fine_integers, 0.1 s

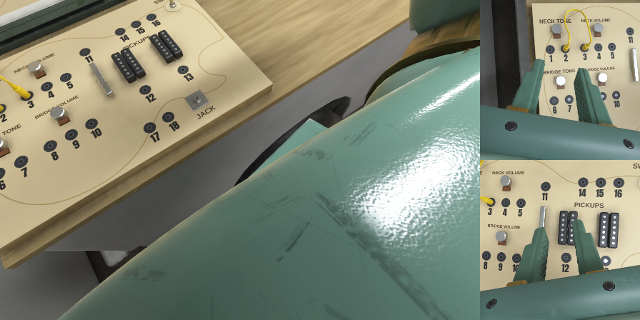R 493 -122 186, 58 5 -82, 9 -100 0, 27. L 540 153 225, 52 -24 -82, -42 -91 0, 33. Base. Head -45 69. Camera 145 -39 375, 26 -26 -93, -71 -71 0
49252,-12215,18620,-29642,-1382,-9454,2698,53971,15347,22513,28122,-6138,8927,3334,0,0,0,-7848,12012

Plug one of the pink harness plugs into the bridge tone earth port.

49253,-12215,18621,-29650,-1376,-9461,2698,53990,15360,22500,28122,-6138,8925,3334,-115,-158,20,-7842,12008
